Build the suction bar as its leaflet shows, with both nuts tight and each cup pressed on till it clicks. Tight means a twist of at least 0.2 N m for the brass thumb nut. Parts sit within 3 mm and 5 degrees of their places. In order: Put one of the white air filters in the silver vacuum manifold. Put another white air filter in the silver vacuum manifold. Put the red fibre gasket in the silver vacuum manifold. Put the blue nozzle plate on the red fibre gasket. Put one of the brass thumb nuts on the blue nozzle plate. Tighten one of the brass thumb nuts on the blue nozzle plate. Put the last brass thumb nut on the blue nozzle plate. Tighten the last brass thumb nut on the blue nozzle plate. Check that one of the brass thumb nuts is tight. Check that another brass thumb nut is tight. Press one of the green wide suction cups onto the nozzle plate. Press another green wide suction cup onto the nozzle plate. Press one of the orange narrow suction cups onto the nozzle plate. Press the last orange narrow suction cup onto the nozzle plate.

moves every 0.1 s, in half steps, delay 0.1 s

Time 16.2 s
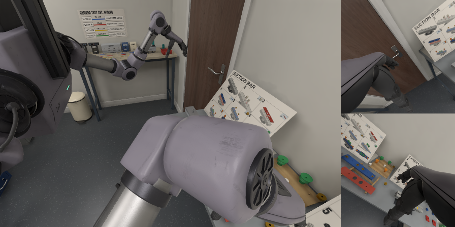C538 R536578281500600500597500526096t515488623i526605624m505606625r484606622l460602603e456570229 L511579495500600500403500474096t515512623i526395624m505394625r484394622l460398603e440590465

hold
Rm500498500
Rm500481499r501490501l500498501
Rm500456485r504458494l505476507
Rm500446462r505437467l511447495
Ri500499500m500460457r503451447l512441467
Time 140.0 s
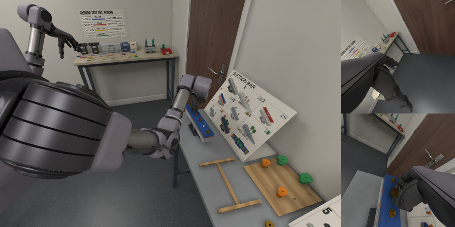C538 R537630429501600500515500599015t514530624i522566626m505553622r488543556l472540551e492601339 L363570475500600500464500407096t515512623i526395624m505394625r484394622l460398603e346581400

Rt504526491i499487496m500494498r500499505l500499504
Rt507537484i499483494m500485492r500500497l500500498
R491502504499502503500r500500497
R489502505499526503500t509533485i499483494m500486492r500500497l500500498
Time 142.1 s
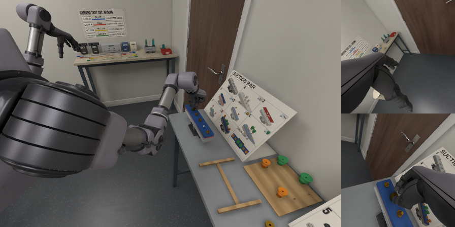C538 R535626429500600500563500578019t516529624i522563625m505564625r489540566l473537560e482601343 L363570475500600500465500406096t515512623i526395624m505394625r484394622l460398603e345581400

Ri501509500
Rm500504500
R500500500i500502500
hold
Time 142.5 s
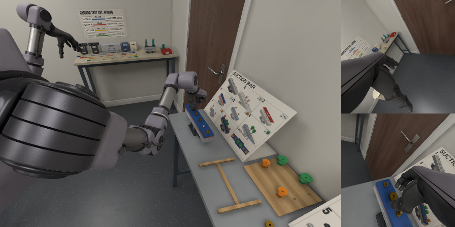C538 R535626429500600500563500578038t515520624i523573625m505573625r489540566l473537560e482601343 L363570475500600500464500407096t515512623i526395624m505394625r484394622l460398603e346581400

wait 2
R500502500
R500510500
R500518500
R500520500
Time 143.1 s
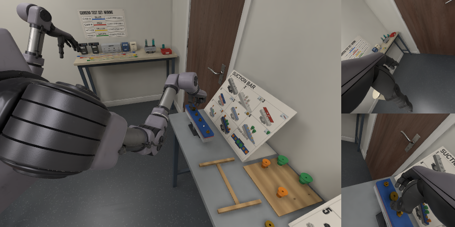C538 R535627429500600500563500578038t515520624i523573625m505573625r489540566l473537560e482601343 L363570475500600500464500407096t515512623i526395624m505394625r484394622l460398603e346581400

R500518500t500502500i500499500m500499500
R500510500500498500500t500503500
R500504500500494500500t501509499i500496500m500496499r500500499l500500499
R500500500500472500500t500501500i500501500m500499500r500500501l500501500
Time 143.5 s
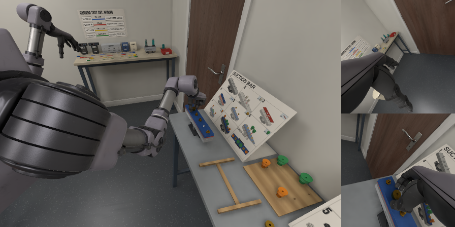C538 R535630429500600500561500579032t515524624i523572625m505571625r489540566l473537559e482602342 L363570475500600500464500407096t515512623i526395624m505394625r484394622l460398603e346581400

R500500500500448500500t500498500i500499500
R502498499500434500500r500500501
R502498499501434502500i500499500
R500498500501456502500l500499500
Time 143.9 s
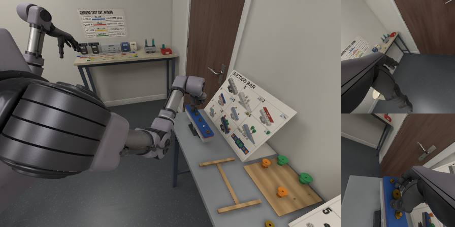C538 R535630429500600500522500598034t515522624i523571625m505571625r489540567l473538560e490602339 L363570475500600500464500407096t515512623i526395624m505394625r484394622l460398603e346581400

hold
hold
Rt500501500i500499500m500499500
Rt500505500i500496500m500495500
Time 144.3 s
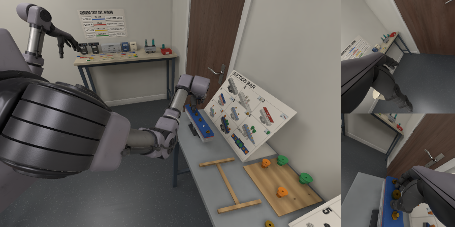C538 R535630429500600500515500599034t515522624i523571625m505571625r489540567l473537560e491601339 L363570475500600500464500407096t515512623i526395624m505394625r484394622l460398603e345581400

Rt500508500i499492500m500492500
Rt500510500i499490500m500490500
Rt500501500i499495500m500499500
Rt501508498i500499499m500499499r500500499l500500499
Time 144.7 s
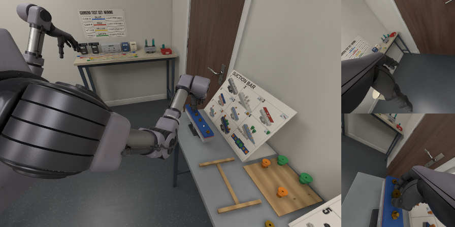C538 R535630429500600500515500599021t515527625i522564626m505563626r489540567l473537560e492601339 L363570475500600500464500407096t515512623i526395624m505394625r484394622l460398603e346581400

Rt502521493i500493497m500493496r500500497l500500498
Rt504533486i499487494m500487493l500500497
R501498502502502499500t504532486i499486494r500500497
R501498504502526499500t504533486i499483494m500485494r500500497l500500498
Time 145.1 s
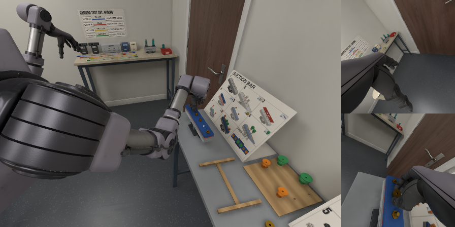C538 R535631429500600500516500599017t515530624i522564624m505562624r489540563l473537557e491601339 L363570475500600500464500407096t515512623i526395624m505394625r484394622l460398603e346581400

R501498504500554500500r500500497l500500498
R501498504500568500500r500500497l500500498
R502498503502568499500r500500497l500500498
R502498503502544499500
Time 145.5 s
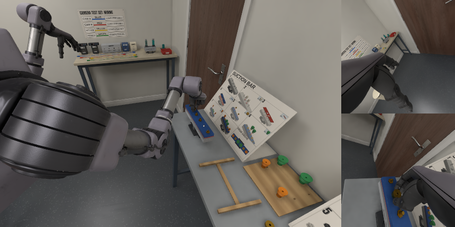C538 R535631429499600500557500582016t510530623i522562624m505561624r489540559l473537554e483603341 L363570475500600500464500407096t515512623i526395624m505394625r484394622l460398603e346581400

Rt511533486m500487494r500501497l500501498
R502498503499504498500
Rt513533486i499486495
Rt513533485r500502499l500501499
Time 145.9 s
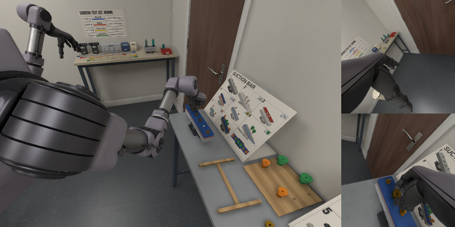C538 R535631429500600500562500578016t509530624i522561624m505560624r488541557l473538552e482602342 L363570475500600500464500407096t515512623i526395624m505394625r484394622l460398603e346581400

R499498503500504500500
R501498504500526500500t514534485m500488494l500501499
R501498504500552500500
R499498506502564499500
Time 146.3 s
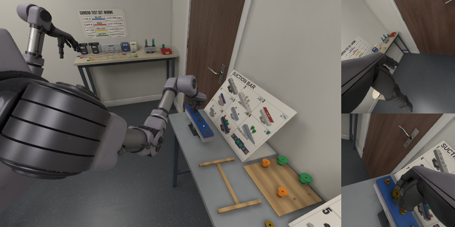C538 R536631428500600499576501565014t510531623i522563625m505557623r488543556l472539551e480601344 L363570475500600500464500407096t515512623i526395624m505394625r484394622l460398603e346581400

R497498507502564499500t514533485i499483493m500492496l500501499
R496496512503544501500t508534486i498482494m500491497
hold
Ri499482494
